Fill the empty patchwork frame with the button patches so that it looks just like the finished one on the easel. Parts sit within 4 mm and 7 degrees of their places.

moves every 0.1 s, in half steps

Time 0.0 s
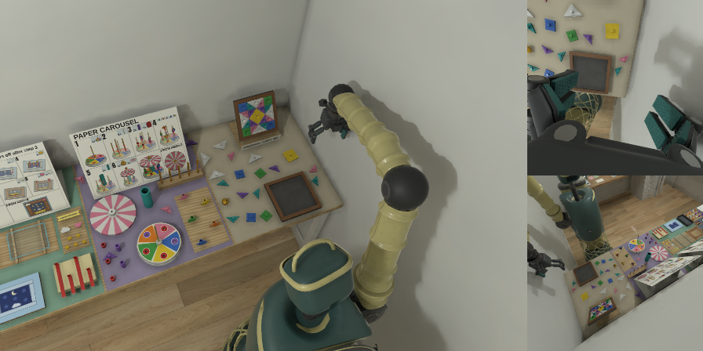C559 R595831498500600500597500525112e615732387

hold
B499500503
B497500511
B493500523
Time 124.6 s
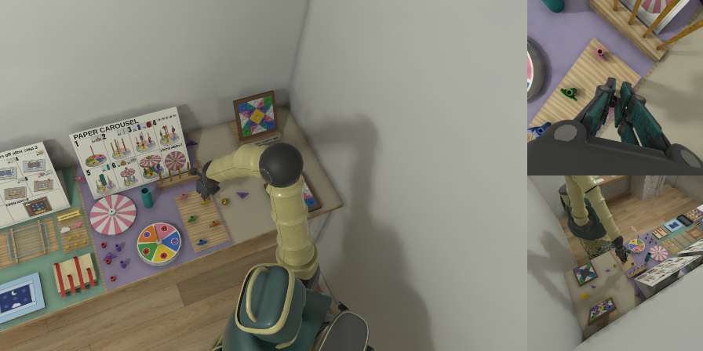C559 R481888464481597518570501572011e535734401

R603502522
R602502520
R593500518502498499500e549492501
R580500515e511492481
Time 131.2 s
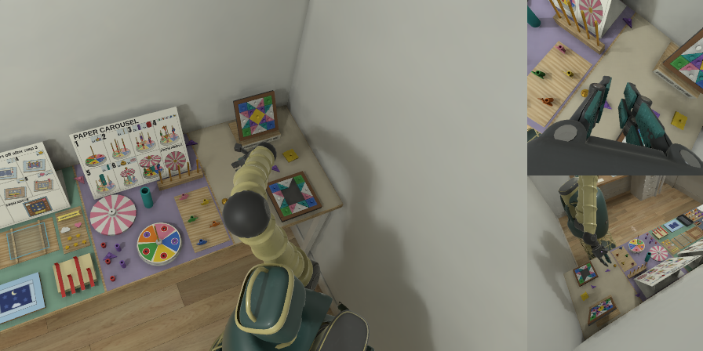C559 R514861479468589534573500568025e514737366

hold
hold
hold
hold
R502500499
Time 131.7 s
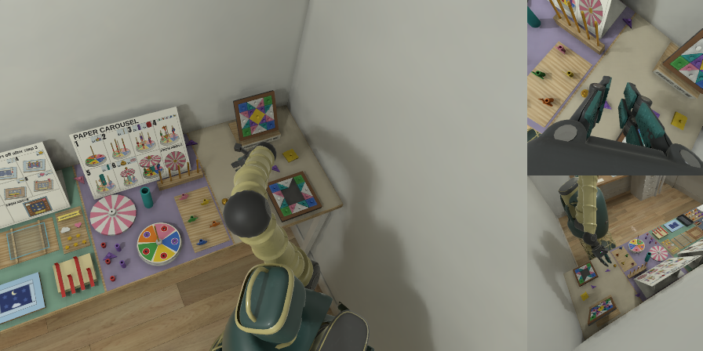C559 R514861479468588534573500568025e514736366

hold
hold
hold
hold
R496500502
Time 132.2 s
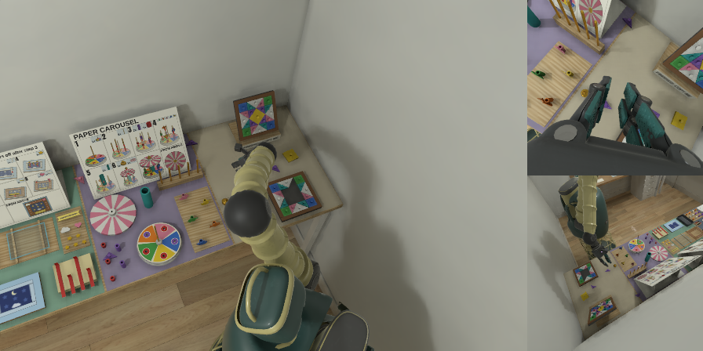C559 R514861479468588534573500568025e515736366

R488500508504500498500
R476500516505500497500e495502504
R463500524507500497500e495502509
R451502532511500495500e490504511
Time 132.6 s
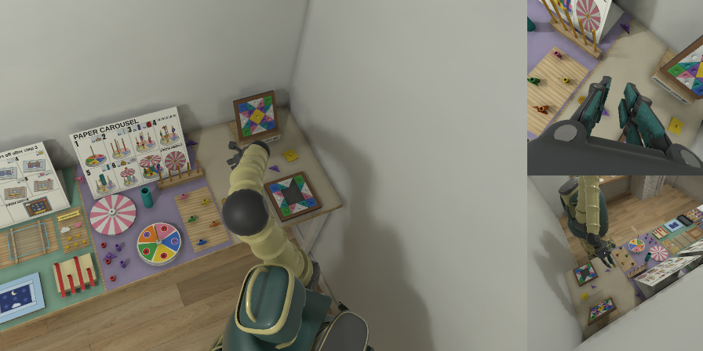C559 R508861484470588538573495568025e513737367

R437502539514498496500e485506511
R421500540516498497500e486508513
R406500540518500496500e485508514
R389500537519500498500e482508518
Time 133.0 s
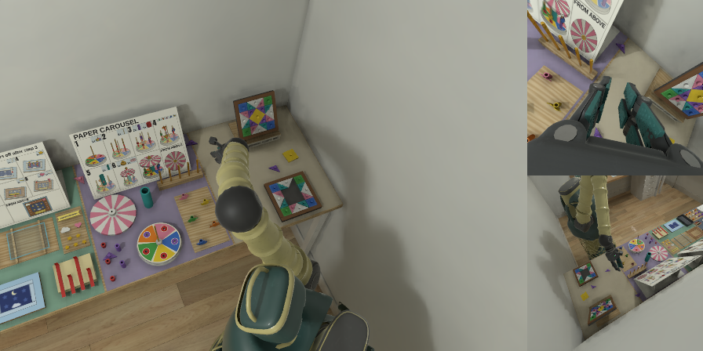C559 R489862493473584548572485567025e509739370

R374502533520500499500e483508519
R362502526521500503500e483510521
R351500513522502505500e484510523
R340498499520504506500e487508524
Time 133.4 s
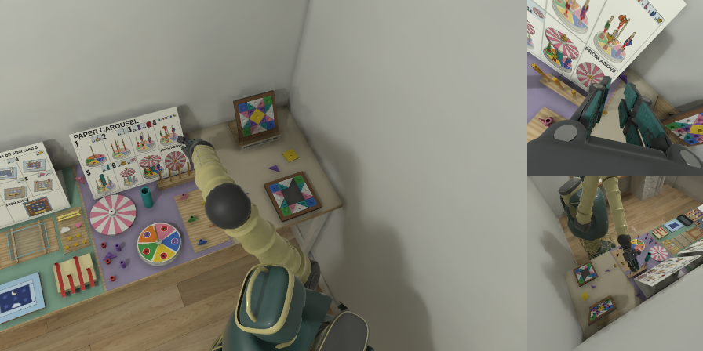C559 R463863498473576558573477564025e502742374

R335498483518504509500e487508528
R330498468517504512500e492508535
R334496453515506513500e500504542
R341494436510508515500e496506537
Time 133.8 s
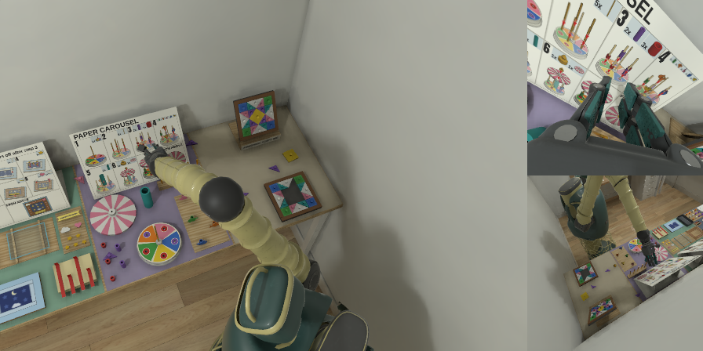C559 R424863490471566569578475557025e499745380

R347492425507510519500e473518513
R355492410506512517500e469520510
R372492404503512516500e474518510
R390490399499512516500e477518513
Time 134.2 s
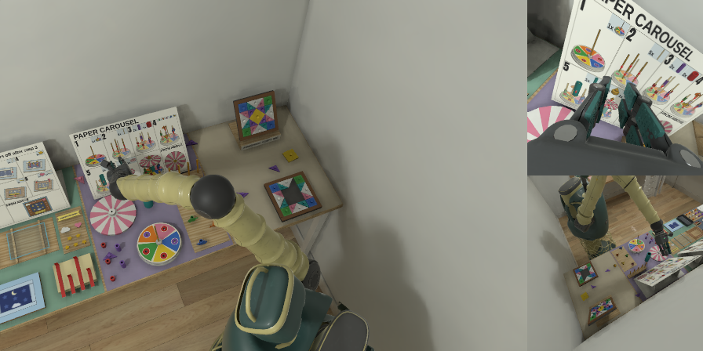C559 R394862470470560574586483548025e493749384

R404488397495512513500e482516513
R420488396493514512500e482514513
R434486399492514511500e484514512
R446484406491512509500e485512511
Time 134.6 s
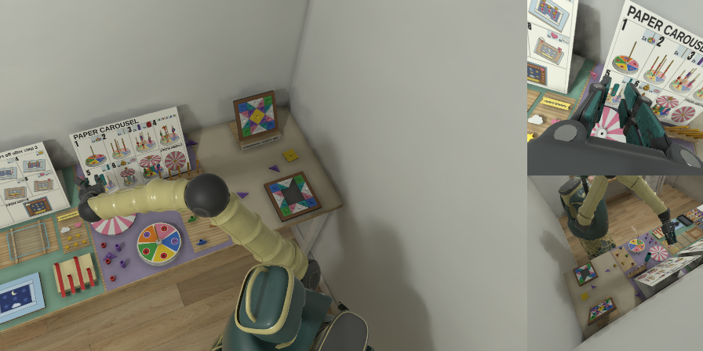C559 R377859448473562574592493539025e489752386

R457486414492512506500e488512512
R466486423492510506500e490510511
R474486432491508504500e492508511
R483486446492508502500e493506508
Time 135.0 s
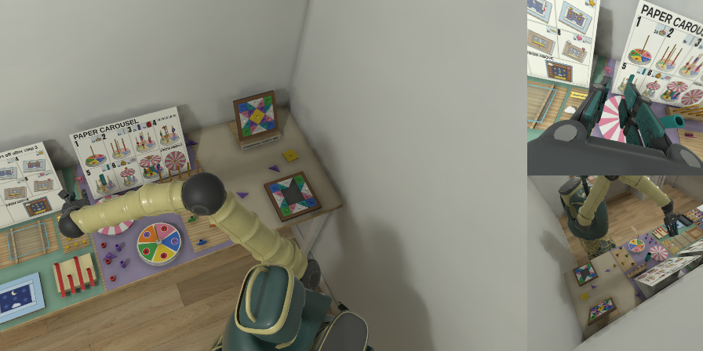C559 R370856432477565572595498532025e486755388

R487490459494506501500e494506507
R492494473496504502500e496506506
R496496486
R499498494
